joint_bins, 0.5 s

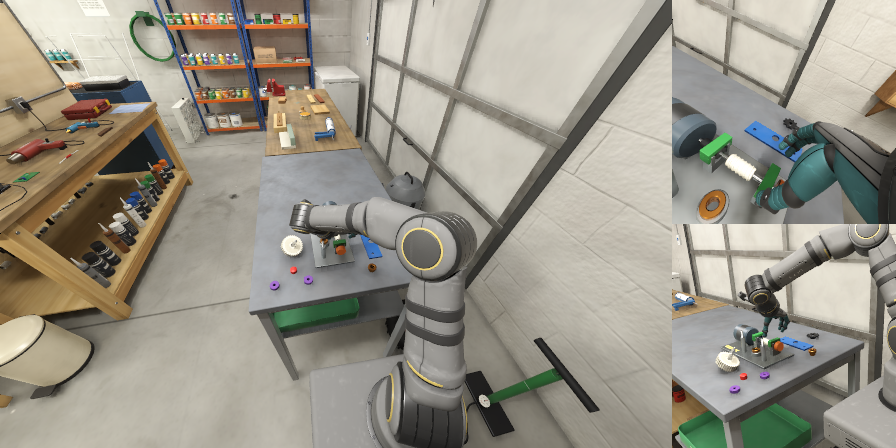R joints 20 30 53 103 111 -78 -27, 516 59 95, 37 2 -93, 5 -100 0, 56, tips 13 5 105, 20 74 105, 6 74 105. Torso joints 530. Base. Camera 21 147 627, 72 -11 -69, -15 -99 0

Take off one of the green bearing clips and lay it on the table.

124 137 121 134 119 135 141 180 128 128 128 128 128 128 128 128 128 128 128 128 128
